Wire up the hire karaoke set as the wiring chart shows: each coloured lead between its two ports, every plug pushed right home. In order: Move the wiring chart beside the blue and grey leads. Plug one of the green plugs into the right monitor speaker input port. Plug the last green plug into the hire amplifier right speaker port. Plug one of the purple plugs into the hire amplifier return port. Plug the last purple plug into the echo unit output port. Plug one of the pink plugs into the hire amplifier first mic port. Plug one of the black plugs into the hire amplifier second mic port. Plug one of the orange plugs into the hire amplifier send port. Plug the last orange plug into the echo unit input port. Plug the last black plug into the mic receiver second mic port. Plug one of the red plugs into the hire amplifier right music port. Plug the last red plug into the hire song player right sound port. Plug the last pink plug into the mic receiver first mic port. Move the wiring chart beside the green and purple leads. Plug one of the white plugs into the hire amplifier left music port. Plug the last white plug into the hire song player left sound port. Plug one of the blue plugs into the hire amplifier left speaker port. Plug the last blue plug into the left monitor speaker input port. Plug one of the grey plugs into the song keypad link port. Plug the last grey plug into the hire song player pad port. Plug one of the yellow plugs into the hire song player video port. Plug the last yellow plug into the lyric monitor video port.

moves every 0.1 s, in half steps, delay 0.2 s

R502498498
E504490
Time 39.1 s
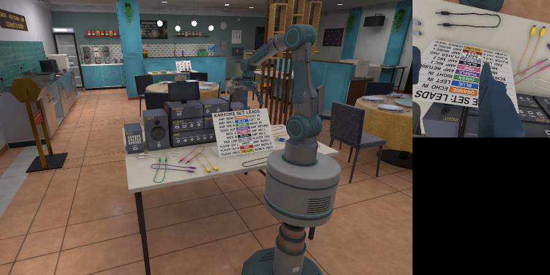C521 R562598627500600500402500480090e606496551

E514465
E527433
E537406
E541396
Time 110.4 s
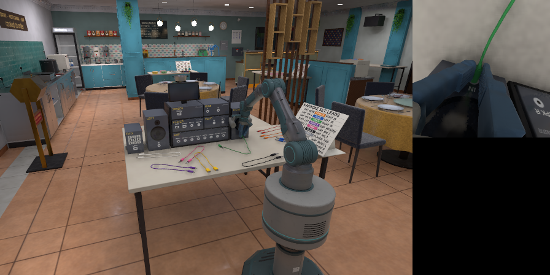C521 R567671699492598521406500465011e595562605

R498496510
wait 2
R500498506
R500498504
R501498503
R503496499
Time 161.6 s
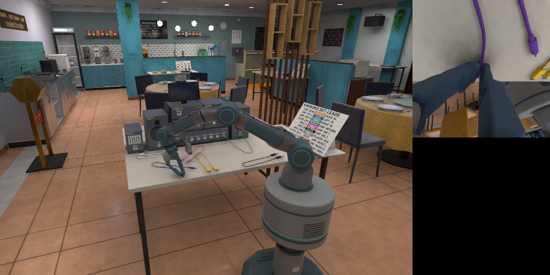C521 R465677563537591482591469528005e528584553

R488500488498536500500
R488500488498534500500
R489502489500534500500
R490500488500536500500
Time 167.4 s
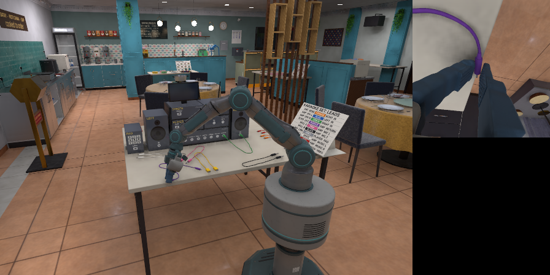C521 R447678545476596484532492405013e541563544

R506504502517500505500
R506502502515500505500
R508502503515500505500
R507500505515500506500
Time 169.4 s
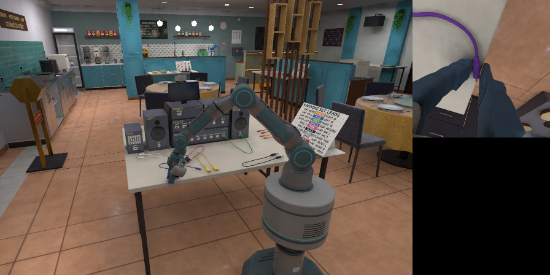C521 R450679547471596499531509405017e544559540

R502498501509500504500
R502498501511500504500
R504500501511500504500
R508500501509500504500
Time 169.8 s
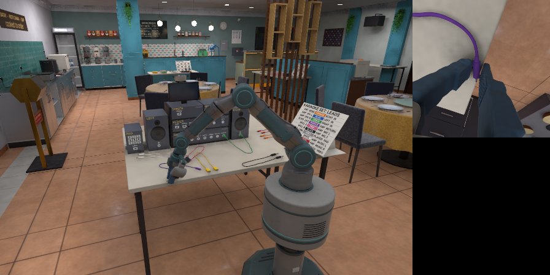C521 R450679547470595503531513406017e544559539

R512500503
R513498505502498501500
R511498505502500501500
R509498504
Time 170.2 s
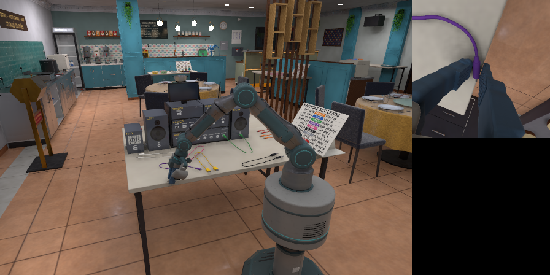C521 R451680547468594508530518406017e545558537

R509500504
hold
hold
R501498503
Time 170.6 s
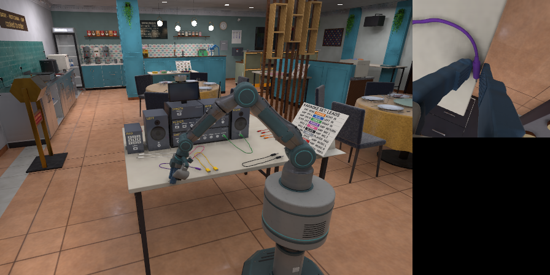C521 R452680547468594509530519407017e546557537

hold
R501498503503498499513
R501496503
R502494501
hold
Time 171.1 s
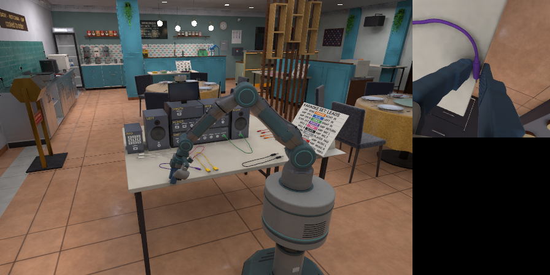C521 R452680547468594509531519407017e546557537

R502494501
R503494499
hold
hold
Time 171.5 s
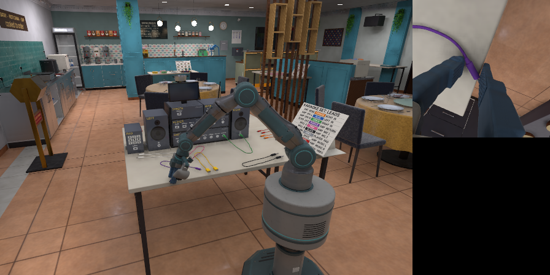C521 R453680548468594509531519407030e546557537

hold
R500500500499500502492
R500502500499500502490
hold
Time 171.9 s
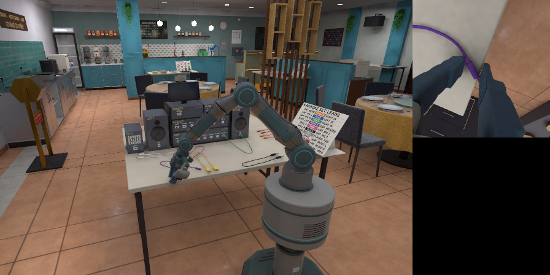C521 R453679548468594509531519407030e546557537

R502502501
R502502501500500500496
R502502501500500500493
hold
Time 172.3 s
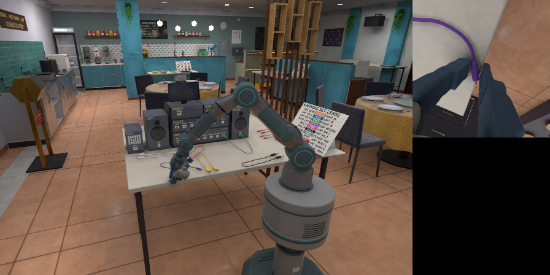C521 R453680547468594508531519407020e546557537

hold
hold
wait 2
R504500502
hold
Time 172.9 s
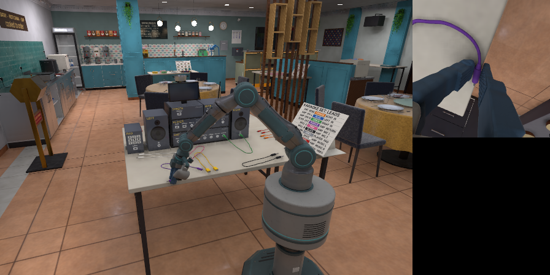C521 R453680548468594508531519407014e546557537

hold
hold
hold
R502500501503500499493
R502502501503500499493
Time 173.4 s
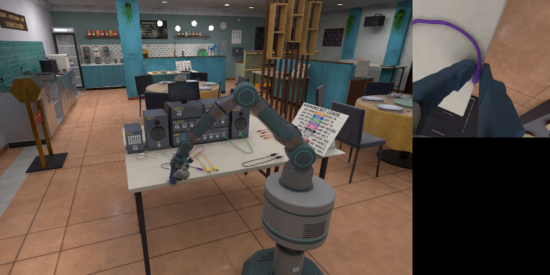C521 R453680548468594508531519407014e546557537

R502502501500500500493
R502500501500500500495
R502500501500500500495
R502500501500500500495
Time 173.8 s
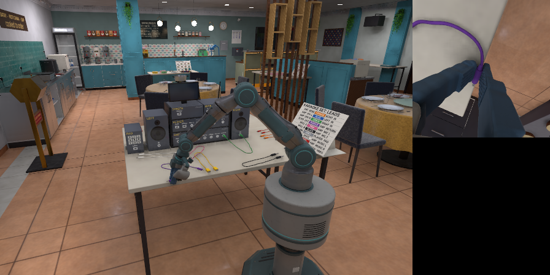C521 R453680548468594509531519407010e545557537

hold
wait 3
R502482501
R502462501
R499438506500502500500
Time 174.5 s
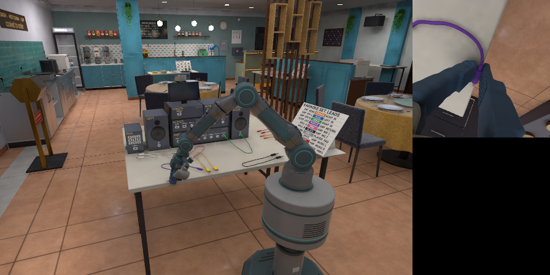C521 R453680548468594508531519407010e545557537

R497424516497504501500
R497422523494506499500
R495422528490508498500
R496426531491510496500
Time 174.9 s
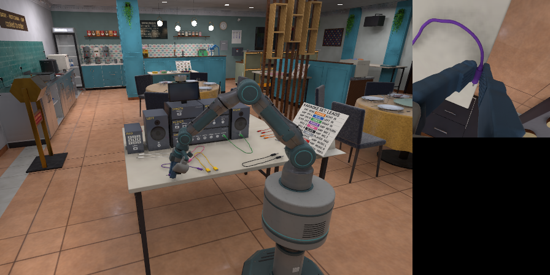C521 R452670549468595508530518406010e550553538

R501428532491510497500
R502426532491510497500
R499422531489510497500
R498422531490510497500
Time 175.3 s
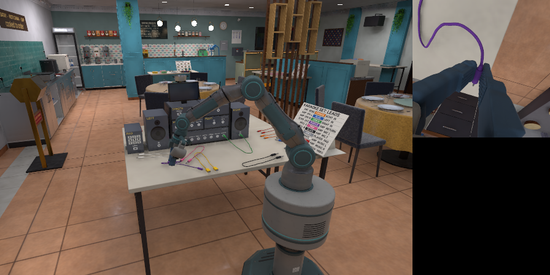C521 R451655556471596503524511403010e555550542

R498422533490510498500
R507422534492510498500
R514422535494510499500
R517422531498510500500
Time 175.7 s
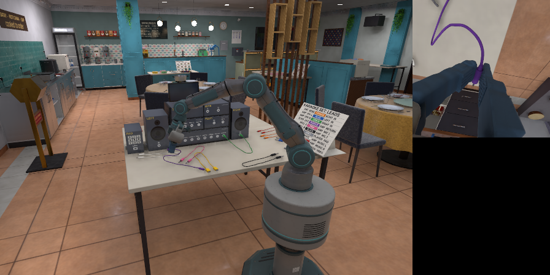C521 R451639563472596498517503401010e557548545

R518422529500512500500
R519422528502512500500
R520422528500510500500
R520422525500510500500
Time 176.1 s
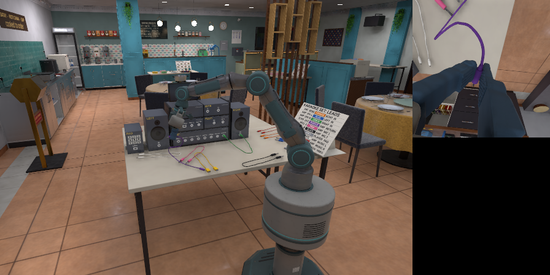C521 R454623570472596497509500400010e562545547

R521422525500510500500
R521422525500512500500
R522422528500512500500
R522422528502510500500
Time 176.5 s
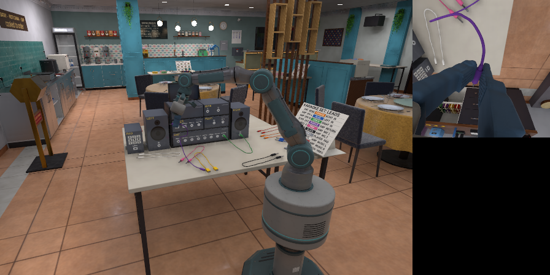C521 R457607576472596499501500400010e566543548

R525424527502510498500
R529430527500512498500
R536438532500512500500
R549450532500512500500
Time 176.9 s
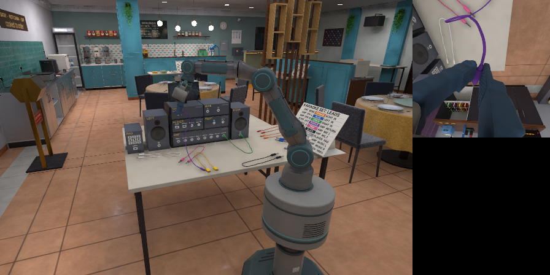C521 R462591582472596502493500400010e568542549

R559462528500512500500
R568474523500514500500
R574482523502514500500
R577486522502516500500
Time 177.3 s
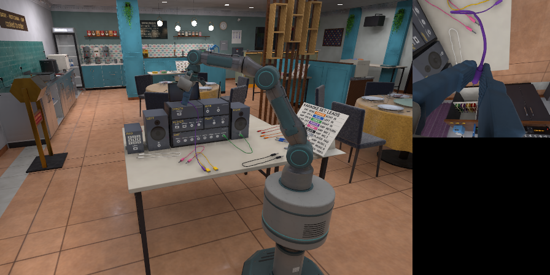C521 R471581589473596504484500401010e574539550

R579488524500516498500
R580488524500514498500
R581488523499514498500
R580486522502516499500
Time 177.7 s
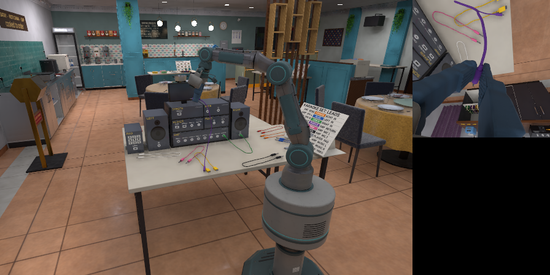C521 R486578594473596507473500404010e587534547

R578486525502516499500
R577488525499514498500
R581488526499514498500
R581490526502514499500
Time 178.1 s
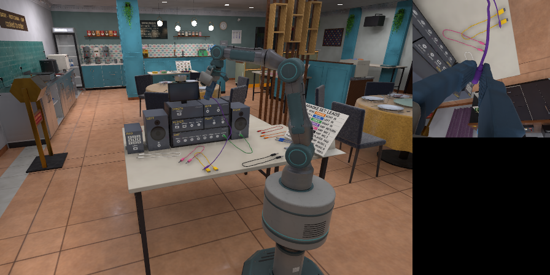C521 R503576599474596510463500407010e599531544

R582494524502516499500
R580498523501516497500
R580502524499514498500
R583504525499514498500
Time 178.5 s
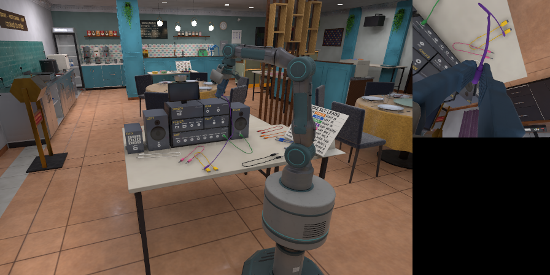C521 R519575605475596513454500411010e608529539

R584504524502514499500
R583504523502514499500
R580504523502516499500
R579504525500516497500
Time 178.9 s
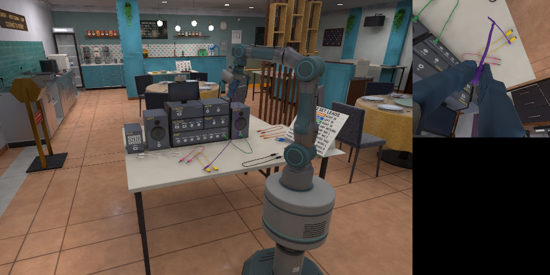C521 R536576611477596515445499417010e616529533

R578502524500514497500
R580500524500514497500
R580500522502514499500
R575502522502514499500
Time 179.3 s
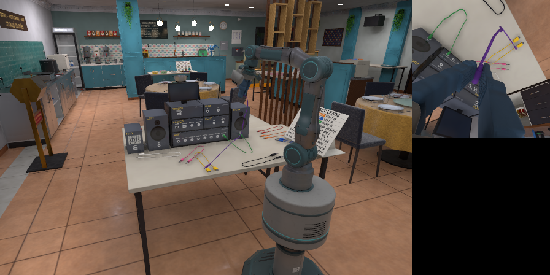C521 R552577616478596517436499423010e620529528

R564504520501512499500
R546504516500508497500
R533502510500506497500
R517500505
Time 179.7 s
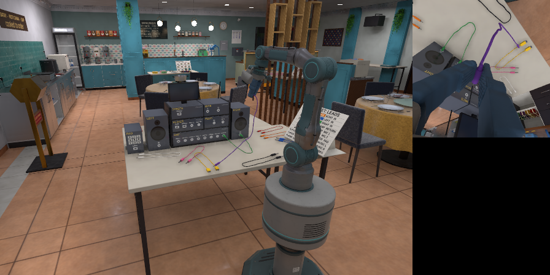C521 R568578621480596520429500430010e621529524

hold
hold
hold
hold
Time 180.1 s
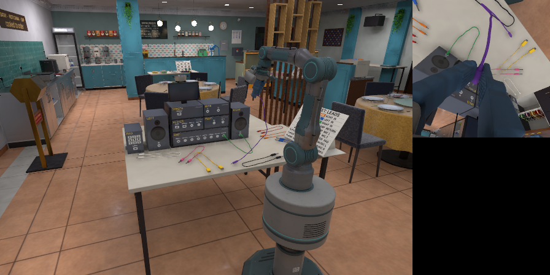C521 R572578623482596520427500431010e620529523

hold
R500500497
hold
hold
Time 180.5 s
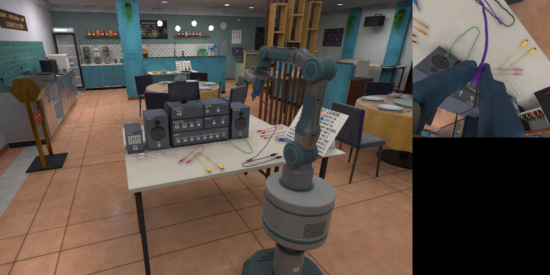C521 R572578623482596520427500431010e620529524

hold
hold
hold
R494486497
R486474498
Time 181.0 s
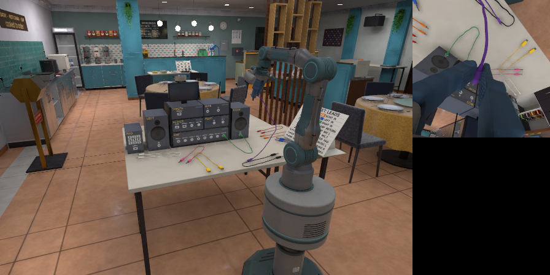C521 R572579623482596520427500431010e620529523

R477462495
R474456492
R470450491
R467452494
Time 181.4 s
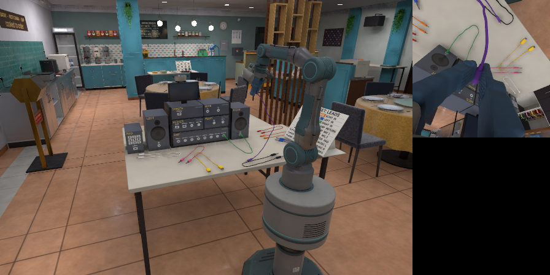C521 R569574622482596520427501431010e620529525

R469454495
R472456495
R470462491
R464470485
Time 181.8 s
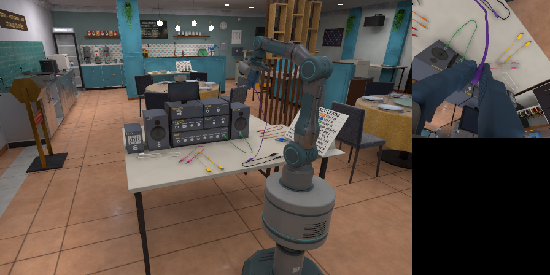C521 R562565621482596520427501432010e618529529

R459482483
R454490481
R450494480
R450494477500500503500
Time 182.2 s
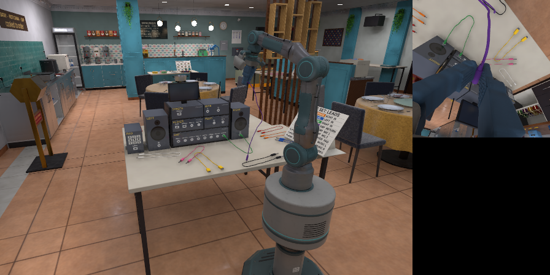C521 R555559619482596520427501432010e616529533

R450494477
R450494477
R450494480
R453494480
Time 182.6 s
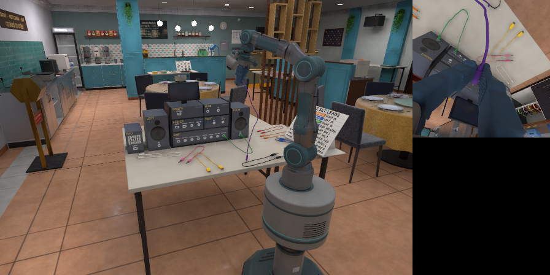C521 R544558615482596520427501432010e614529535

R453494480
R454494479
R457494481
R466494484
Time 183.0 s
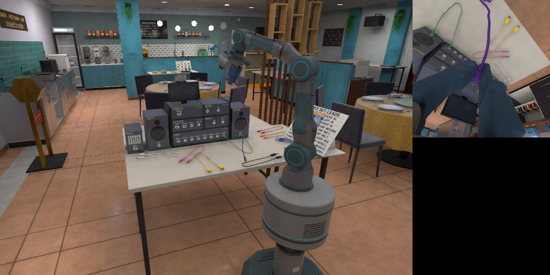C521 R533557611482596520427500432010e610529538

R474494487
R483496489
R493496493
hold
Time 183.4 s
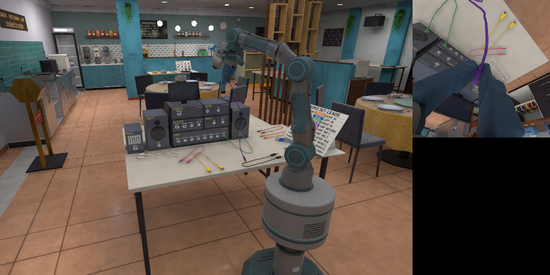C521 R525556608482596520427500432010e606529541

hold
hold
hold
hold
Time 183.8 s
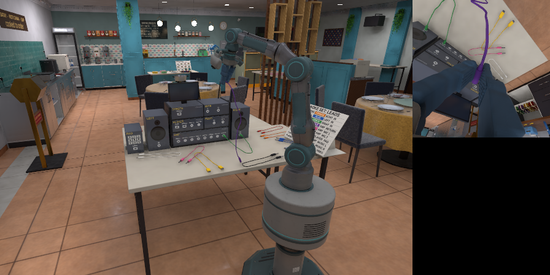C521 R524556607481596520427500432010e605530541

R504498498
hold
hold
R504496498
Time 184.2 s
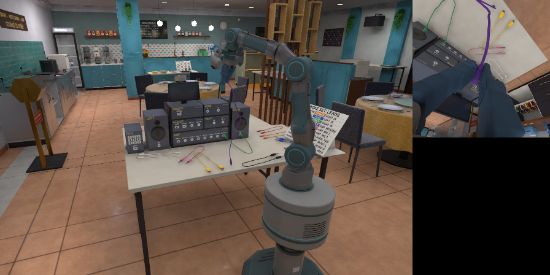C521 R524556607481596520427500432010e605529541

hold
hold
hold
hold
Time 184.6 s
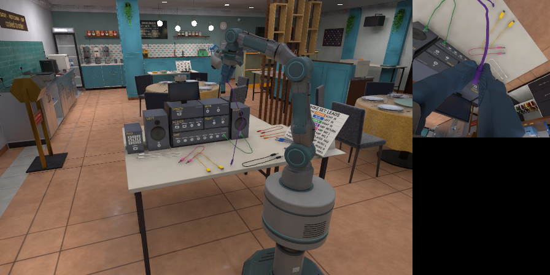C521 R524556608481596520427500432010e605529541

hold
hold
hold
hold
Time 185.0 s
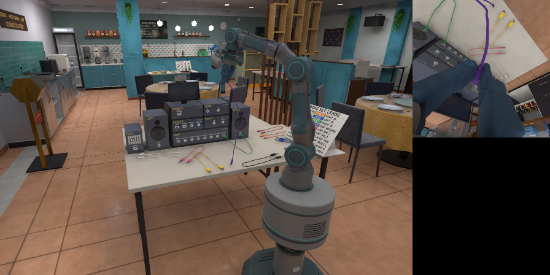C521 R524556608481596520427500432010e605529541

hold
hold
hold
hold
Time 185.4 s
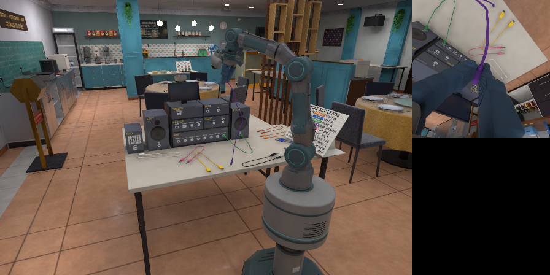C521 R524556608481596520427500432010e605529541

hold
hold
hold
R506510503500502500500
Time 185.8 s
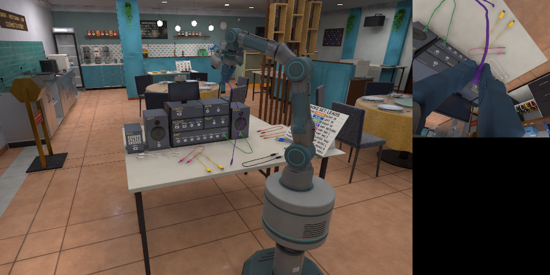C521 R524556608481596520427500432010e605529541

R509522508
R515536516500504500500
R519542521500506500500
R519548520500506500500
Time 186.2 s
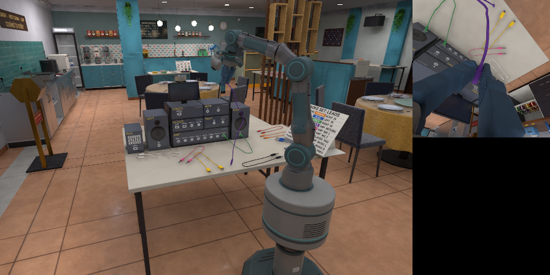C521 R525559609481596520427500432010e606529541

R517548520500506500500
R516548522500506500500
R516546521502506501500
R519546521503506500500
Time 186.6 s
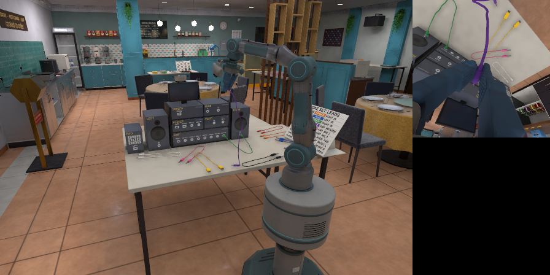C521 R528569613482596520424500435010e608529540

R519546521501506498500
R516546525500506500500
R512544527500506500500
R509542527502506501500
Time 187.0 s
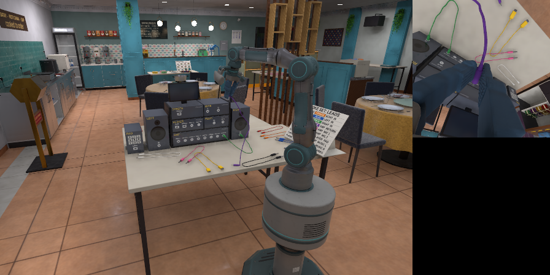C521 R531580618484596522421500439010e609529539

R507544528502508501500
R507546528500508500500
R508548530500508500500
R510548528500506500500
